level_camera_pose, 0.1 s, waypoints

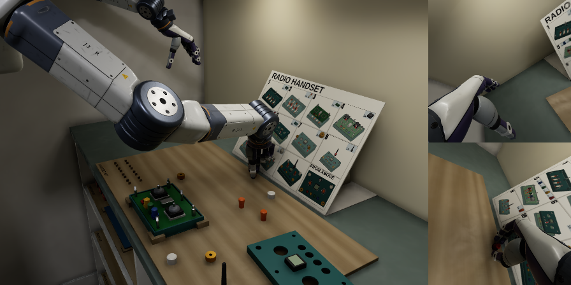R 112 481 915, 0 100 0, 17 0 98, 20, tips 15 29 125, 24 64 126, 6 65 125, -10 40 66, -22 40 59. L -108 241 1271, 0 100 0, -82 0 -57, 96, tips 15 12 123, 21 -106 124, 4 -106 125, -13 -106 122, -28 -104 102. Base. Camera 509, 0 39 92, 100 0 0
R528620479500600500517500598020t500500500i500500500m500500500r500500500l500500500 L473560568500600500418500443096t500500500i500500500m500500500r500500500l500500500 B500500500

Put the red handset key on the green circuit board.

R528620479500600500518500598007t500507500i500492500m500493500 L473560568500600500418500442096r500499500
